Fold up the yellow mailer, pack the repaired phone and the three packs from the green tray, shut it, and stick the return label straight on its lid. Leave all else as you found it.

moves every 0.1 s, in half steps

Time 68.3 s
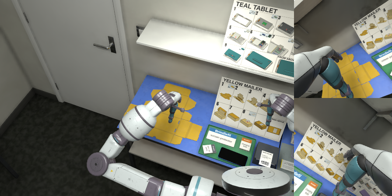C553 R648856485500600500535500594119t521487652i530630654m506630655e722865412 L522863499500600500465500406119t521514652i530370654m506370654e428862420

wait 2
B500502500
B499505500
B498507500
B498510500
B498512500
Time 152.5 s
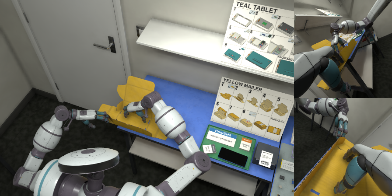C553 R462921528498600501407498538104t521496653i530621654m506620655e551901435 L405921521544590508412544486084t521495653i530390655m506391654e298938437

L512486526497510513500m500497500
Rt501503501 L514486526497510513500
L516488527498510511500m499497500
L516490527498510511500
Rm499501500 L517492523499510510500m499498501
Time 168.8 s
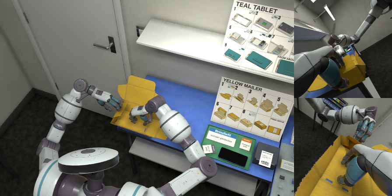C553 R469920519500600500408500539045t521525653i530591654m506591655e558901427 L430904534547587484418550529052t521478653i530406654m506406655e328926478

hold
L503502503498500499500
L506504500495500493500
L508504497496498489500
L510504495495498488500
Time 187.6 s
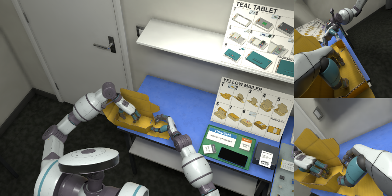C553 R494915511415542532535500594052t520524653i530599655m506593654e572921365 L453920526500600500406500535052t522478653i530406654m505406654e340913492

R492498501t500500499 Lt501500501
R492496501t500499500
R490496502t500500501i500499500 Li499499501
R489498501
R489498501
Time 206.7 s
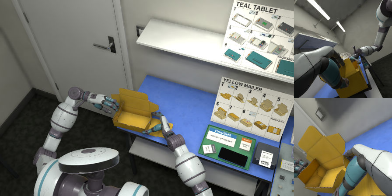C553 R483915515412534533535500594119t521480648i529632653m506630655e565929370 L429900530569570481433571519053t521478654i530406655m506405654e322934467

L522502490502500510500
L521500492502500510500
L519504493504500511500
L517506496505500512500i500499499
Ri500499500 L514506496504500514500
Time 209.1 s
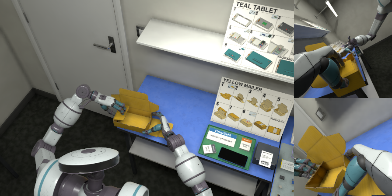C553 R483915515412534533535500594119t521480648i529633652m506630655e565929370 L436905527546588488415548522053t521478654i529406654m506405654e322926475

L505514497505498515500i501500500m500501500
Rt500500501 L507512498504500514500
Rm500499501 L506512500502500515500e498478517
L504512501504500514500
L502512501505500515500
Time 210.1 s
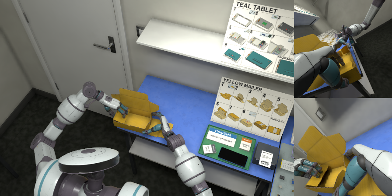C553 R483915515412534533535500594119t521479648i529632652m506629655e565929370 L436911527522597494406523524052t521479654i530406654m505406655e322917482

L500510500504500511500
L500506500502500507500m500501500
hold
Lm501501500
hold
Lt500497500i500501501
L500506500500500506500t500494500i500504501
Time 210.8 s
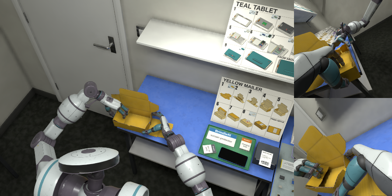C553 R483915515412534533535500594119t521480648i529632652m506629654e565929370 L436912527519598495405519524052t521478654i530406654m506406655e323916483

L500512500504500511500i500508500
L501516498504500514500t500494500i500506500
L500518497502500515500t500495500i500501500
Rm501499501 L497516500504500514500t500495500i500499500
L493512502504500511500t500496499i500504499m500503499
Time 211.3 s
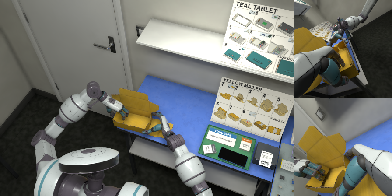C553 R483915515412534533535500594119t521480648i529632652m506629655e565929370 L436915527508600498403508525041t521470654i530410655m506407655e324914485

L494508500502500507500t500497499i500506499
Lt500496499i500507499m500504499
hold
Rm499500500 Lm500502500
Rt499501500 Lt500495499i500505500m500502500
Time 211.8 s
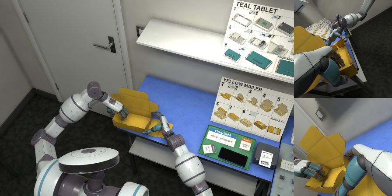C553 R483915515412534533535500594119t521479648i529632652m507629655e565929370 L435916527505600499403505525034t522467653i530414654m506411654e324913485

L499502502t501494499m500502500
L496506505500500503500t501493498i500506499m500502500
L495510503t500492498i500507498m500503499
L495510503t500492498i499508498
L495508503m500503500
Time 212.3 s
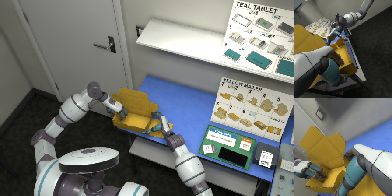C553 R483915515412534533535500594119t521480648i529632652m506629655e565929370 L434918528504600499403504524025t522462652i530419654m506415653e323913485

Rt500500501 Lt500494499i500506499m500502500
L499504502t500494499i500506499m500502500
Lt500493499i500508499m500502500
Rm500500499 Lt501491498i500509498m500503500
Lt501490497i500510497m500503499
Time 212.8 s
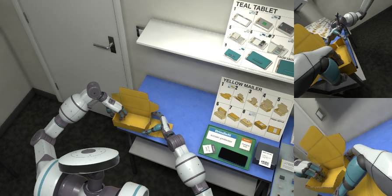C553 R483915514412534533535500594119t521479648i529632652m506630655e565929370 L433918528504600499403504524020t522459652i530421654m506417654e323913485

Lt501488497i500510497m500504499
Rt501501500 Lt501487497i499511497
hold
Rm500500501 Lt501486496i499512497m500504499
Rt500501500 Lt501484495i500513496m500505499
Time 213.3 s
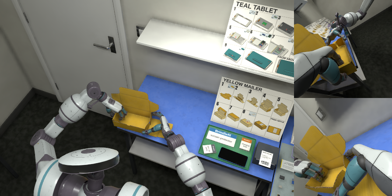C553 R483915515412534533535500594119t521479648i529632652m506630654e565929370 L433918528504600499403504524017t522458652i529423654m506419653e323913485

hold
Ri501499501 Lt501482495i500513496m500504499
Rt500501500 Lt501482494i500513496m500504499
Lt501482494i500513496m500504499
Lt501484494i500511496m500504499
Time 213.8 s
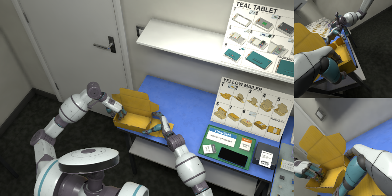C553 R483915515412534533535500594119t521480648i530634652m506630655e565929370 L433918528504600499403504524006t522452651i530428653m506424652e323913485

Li499512496
R500500500t500497498i500504498m500503498 Lm500503499
Rt500492496i500507496m500507496 Lt501484494
R503498500t505488494i500512492m500510493 Lt501483494i500513496m500503499
R506498502t501488493i500513491m500510492 Lm500504499
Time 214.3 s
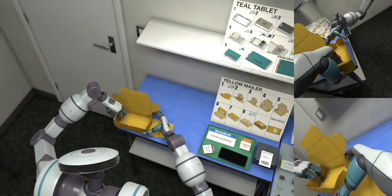C553 R484915514412534533535500594119t523471644i530642647m506638650e565929370 L433918528504600499403504524005t522452651i530429653m506425652e323913485

R518496497t498493495i500508492m500511492
R539496489498498499500t497498498i500504496m500509494 L500502500
R560492478498496496500 L500502500502500501500t501482494i499514495m500505498
R569488473498496496500t501502500
R557490475498496496500t501501501
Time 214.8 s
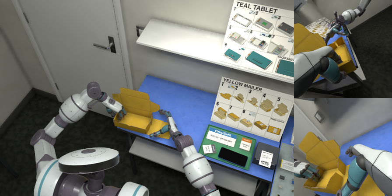C553 R496913510412537531533500594119t522470642i530648641m506648643e572920364 L433918528503600499403503524005t521452651i529429654m506426653e323913485

R530494487
hold
hold
hold
R529502483498504499500t500502500i500499501m500499501e515474471
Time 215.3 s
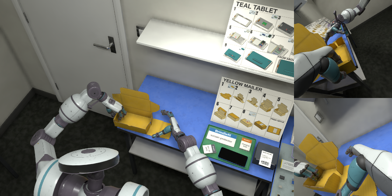C553 R498912509412537530532500595119t522468641i530648641m506648643e575917362 L433918528503600499403503524004t521452651i529429654m505426653e323913485

R557502465498508496500t500506503i500495504m500495504
R576502453500510494500t500509505i500492506m500492506
R572504451498508496500t500511506i500489507m500490507
R568510456t500508505i500489507m500489507
R564516460498502499500t500505503i500489507m500489506 Lt501483494m501506498
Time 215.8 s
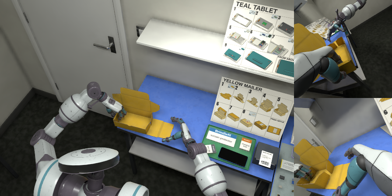C553 R515914498416541535538500592119t522480648i530636650m506636652e581904346 L433918528504600499403504524004t521452651i529429654m505426653e323913485

R561524461t500503502i500489506m500488504 L499504502497500495500
R559520464t500505503i500488504m500488502 L496506502495500490500
R537514476t500506504i500488502m500489501 L495508503493500486500
Rt500509503i500490500m500490500 L495508503493500486500
Rt500510503m500490500 L495510503493500486500
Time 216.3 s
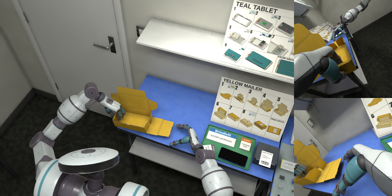C553 R525917492416541535539500592110t521488652i529617655m506618655e582897336 L433918529513599495404514524004t521452652i529429654m506426653e321916482

Rt500512502i500495499m500489500 L495510503493500486500
Rt500512501i500493500m500489500 L496510502493500486500
Ri500490500m500489500 L497508503495500488500
Rt500506499i500489500m500489500 L499508502497500492500
Rt500507499i500489500m500489500
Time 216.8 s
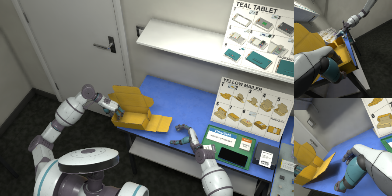C553 R525917492416541535539500592080t522503654i529605655m506601655e582897336 L432919529522597491406524523004t521453652i529429654m506426653e319919478

Rt500510500i500489500m500495500
Rt500511500i500495500m500496500 Lm500506497
Rt500511500i500495500
Rt500505500i500499500m500499500
Rt500504499i500493499m500497499
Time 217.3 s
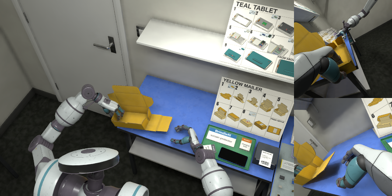C553 R525917492416541535539500592059t522516653i529596655m506596655e582897336 L432919529522597491406524523004t521453652i529429654m506427653e319919478

Rt500512499i500490499m500494499
R495500503503500500500t500502500i501500500m500499500
R478498510506498500500t500502500
R461498517508496497500m500503501e496520523
R453498520510494495500i500502500
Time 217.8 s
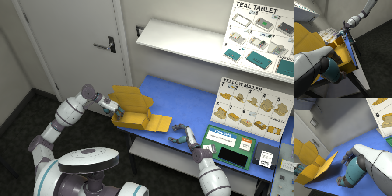C553 R520917494416541535537496593053t522521653i530595655m506595655e582900338 L432919529522597491406524523004t521453652i529429654m506427653e319919478

R457498518511494494500
R468496515512494495500
R478494510515494495500
R483494507515494495500
R485496505512494495500
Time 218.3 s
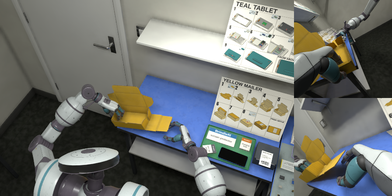C553 R513916497416541536531483593053t522521653i530595655m506595655e579907343 L432919529522597491406524523004t521453652i529430654m506427652e319919478

hold
hold
hold
Lt501489497i500508497m500504498
Lt500498500i500501500m500501500
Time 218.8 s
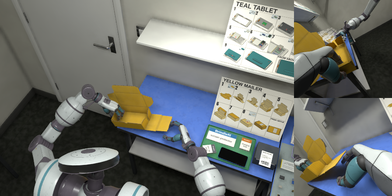C553 R512915497416541535530481593053t522521653i530595655m506595655e578909343 L432919529522597491406524523005t521453652i529430654m506427652e319919478

Lt500501500i500499500m500499500
hold
Lt500500499i500499500m500498500
Li500499500
Lt500504500i500496500m500495500
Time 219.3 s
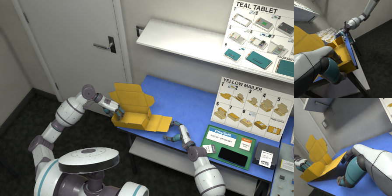C553 R512915497416541535530481593053t522521653i530595655m506595655e578909343 L432920529522597491406524523009t521456652i529427654m506424653e319919478

Lt500511501i500490500m500491501
Lt501516501i500485500m500488501
Lt501515501i501486501m500487502
Lt500513501i501488501m500487501
Lt500512500i501490500m500487500
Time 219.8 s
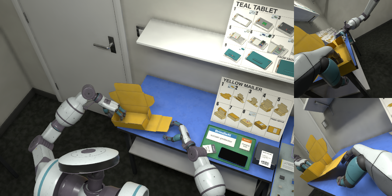C553 R512915497416541535530481593053t522521653i530595655m506595655e578909343 L432920529522597491406524523047t521475653i530409655m506406655e319919478

Lt500512500i500489500m500488500
Lt500512500i500489500m500488500
Lt500512500i500488500m500489500
Lt500512500i500489500m500489500
Lt500511500i500489500m500489500
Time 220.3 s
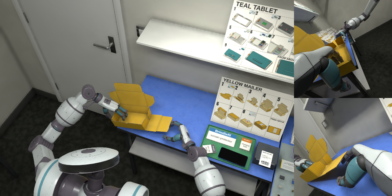C553 R512915497416541535530481593053t522521653i530595655m506595655e578909343 L432920529522597491406524523082t521493653i530391655m506388654e319919478

Lt500511500i500489500m500489500
Lm500493500
Lm500497500
L501500498m500501500
L504500498
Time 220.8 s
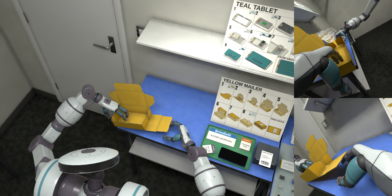C553 R512915497416541535530481593053t522521653i530595655m506595655e578909343 L432920529522597491406524523100t521502653i530382655m506381654e319919478

L508500497502502501500
L510500498
L510500498503502500500
L507498498
L508498497
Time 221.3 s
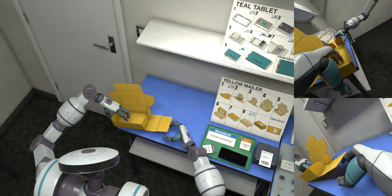C553 R512916497416541535530481593053t522521653i530595655m506595655e578909343 L434920528522597492406523525100t521502653i530382655m506381654e321920479

L508498497
L510500495
L510500495503502500500
L511500494
L511500494
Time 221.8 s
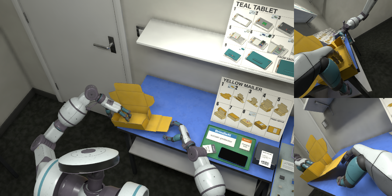C553 R512915497416541535530481593053t522521653i530595655m506595655e578909343 L437920527522597493406523526100t521502653i530382655m506381654e322920480

L510500495
L510498495502502501500
L510500495
L508504497
L507510498
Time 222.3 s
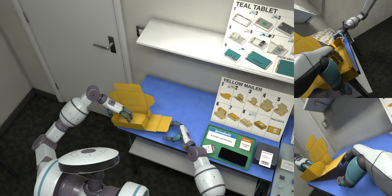C553 R512916497416541535530481593053t522521653i530595655m506595655e578909343 L439920526521598494406522527100t521502653i530382655m506381654e324920480

L504510498
L505512497
L505512497
L505512497
L503510500
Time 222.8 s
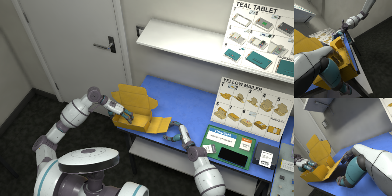C553 R512916497416541535530481594053t522521653i530595654m506595655e578909343 L440922525522597494406523527099t521502653i530382655m506382654e324922479

L503512500
Ri500501500 L503512500
L504512498
L503512500
L503512500
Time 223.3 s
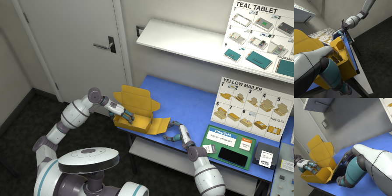C553 R512915497416541535530481593054t522521653i530595654m506595655e578909343 L441924525522597494406523527100t521502653i530382655m506382654e324923479

hold
hold
R499492502502498494500 L503510500500500503500m500499501
R496484502503496487500 L506512500
R495476503502494483500 L506512500
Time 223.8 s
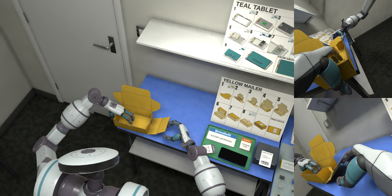C553 R512914497418545535528478594054t522521653i530596654m506595655e579908344 L442924525524597494407524527099t521502653i530382655m506382654e324923478

R496476505503494481500 Lm500499502
R495474506504492480500i500499501
R491474508507490480500
R486472509509488478500i500499500
R485476508510488477500
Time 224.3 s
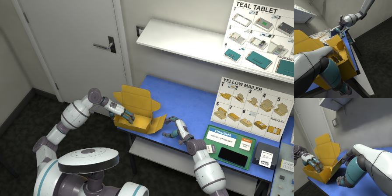C553 R509907499424557531515470594053t522521653i530595655m506595655e581905349 L442924525524597494407525527100t521502653i530382655m506381655e325923478

R485478508513484477500
R485478511517480478500
R484480512520478480500e495514533
R484482510520478480500 Lm499500501
R485486508520478483500
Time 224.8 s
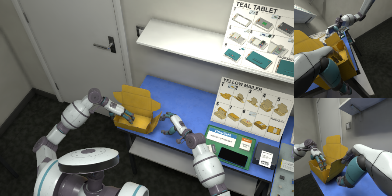C553 R506903500431567528492455589053t522521653i529595655m506595655e580907357 L442924525524597494407525527100t521502653i530382655m506381655e325924478

R486490509519478485500i501501500 Lm499501501
R486494509519480487500
R486494509519480487500
R488494508516480488500
R486494509516478488500
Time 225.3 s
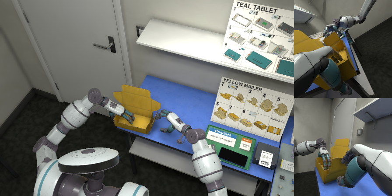C553 R503901502434570527472443577053t522521653i530595655m506595655e576914365 L442924525524597494407525527100t521502653i530382655m506381655e325924478

R485496511518478489500 Lm500501500
R484498512521476489500
R487498512521476489500
R487498512521476489500
R487498512519476490500i500501500
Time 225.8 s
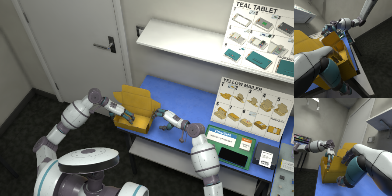C553 R499900505436572527452435558053t522521653i530595655m506595655e570921375 L442924525524597494407525527100t521502653i530382655m506381654e325924478

R484496512519476490500 Lm499502501
R481496513518478492500
R481500513515482492500i499501500 Lm499502502
R479500511514482493500
R481500513514484493500
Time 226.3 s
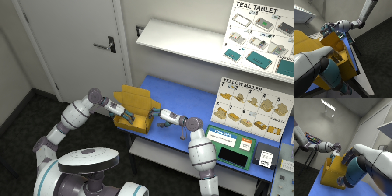C553 R494899507436572527439431538054t522521653i529595654m506595655e565925385 L442924525524597494407525527100t521502653i530382655m505381655e325924478

R479502511514484493500
R479502511514484493500 Lm500502501
R481502510
R481504507503496497500i501501500e498494514
R481506507498500496500
